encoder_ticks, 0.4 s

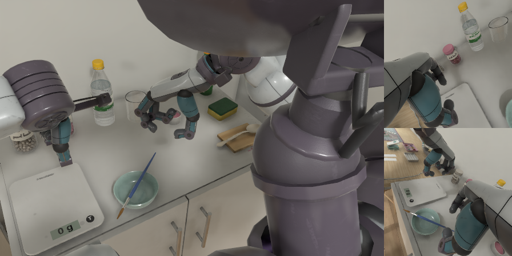R joints 65 47 -25 138 70 -88 29, 522 -107 180, -13 16 -98, 77 64 0, 23, tips 24 28 134, 25 89 136, 9 55 93. L joints 113 51 -86 133 49 -87 83, 618 108 144, -1 1 -100, -100 0 1, 23, tips 24 -28 133, 25 -89 135, 9 -55 93. Torso joints 396. Camera 70 162 639, 62 -47 -64, -54 -83 8
2790,2580,1760,3622,2844,1043,2374,23,24,28,134,25,89,136,9,55,93,3335,2627,1065,3563,2605,1059,2988,23,24,-28,133,25,-89,135,9,-55,93,396

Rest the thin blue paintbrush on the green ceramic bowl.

done
